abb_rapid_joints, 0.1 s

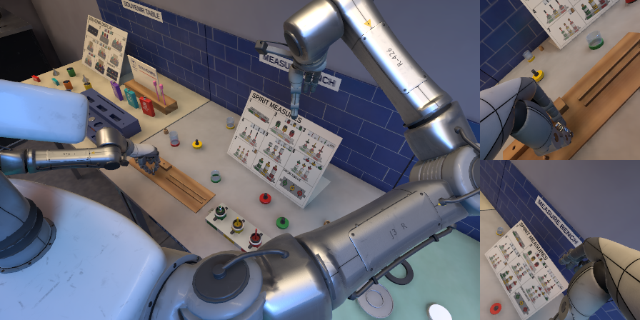R joints 77 63 -36 105 -109 99 -129, 600 -205 500, 0 0 -100, 100 0 0, 104, tips 9 -10 133, 25 112 135, 7 113 135, -11 113 131. L joints 26 62 -54 104 43 -37 25, 598 324 36, 0 0 -100, -87 50 0, 1, tips 16 -37 135, 17 -62 136, 7 -48 77, -11 -44 68. Torso joints 870. Base. Camera -2 -281 892, 65 24 -72, 36 -93 1
T_ROB_R: MoveAbsJ [76.5,63.4,-36.0,105.1,-109.4,99.1,-129.4], vmax, fine, tool0;
T_ROB_R: g_MoveTo 103.7;
T_ROB_R: Set_thumb [8.8,-9.9,133.1];
T_ROB_R: Set_index [24.9,112.3,134.9];
T_ROB_R: Set_middle [6.5,112.7,135.3];
T_ROB_R: Set_ring [-11.4,113.1,131.3];
T_ROB_L: MoveAbsJ [26.0,61.6,-54.4,104.4,43.1,-37.5,24.7], vmax, fine, tool0;
T_ROB_L: g_MoveTo 1.3;
T_ROB_L: Set_thumb [16.4,-37.5,134.5];
T_ROB_L: Set_index [17.5,-62.4,135.9];
T_ROB_L: Set_middle [6.6,-47.6,77.3];
T_ROB_L: Set_ring [-10.9,-43.9,68.1];
Set_torso [870.4];
Set_base [0.0,0.0,0.0];

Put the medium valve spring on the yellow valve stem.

T_ROB_L: MoveAbsJ [26.5,62.7,-54.0,106.0,43.9,-38.5,25.1], vmax, fine, tool0;
T_ROB_L: g_MoveTo 0.0;
T_ROB_L: Set_thumb [16.3,-41.7,133.4];
T_ROB_L: Set_index [17.2,-58.0,134.8];
T_ROB_L: Set_middle [6.6,-47.4,77.3];
T_ROB_L: Set_ring [-10.9,-43.9,67.8];
Set_base [0.2,0.1,0.0];
